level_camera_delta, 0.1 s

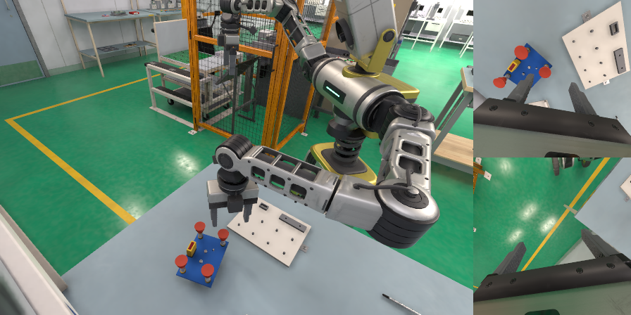R -14 289 952, 0 100 0, 21 0 -98, 110. L 12 490 379, 0 100 0, 98 0 21, 70. Base. Camera 647, 3 61 79, 100 -6 0

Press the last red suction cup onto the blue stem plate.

R501500500 L548462513500500500501 B500500500
